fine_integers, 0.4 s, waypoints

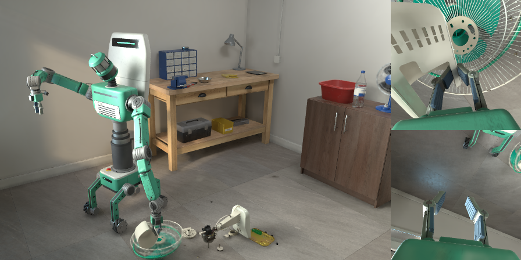R 484 -258 928, 0 -1 -100, 0 100 -1, 45. L 235 619 191, 7 3 -100, -86 50 -4, 3. Base. Camera 1522 2043 1594, -72 -61 -33, -64 77 0
48441,-25808,92812,-77,31388,-81,4496,23512,61924,19137,-15326,26560,-66,272,0,0,0

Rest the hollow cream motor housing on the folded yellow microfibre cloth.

48437,-25816,92822,-79,31385,-50,4496,24947,59275,33080,-14327,26508,-643,2,10,-8,1
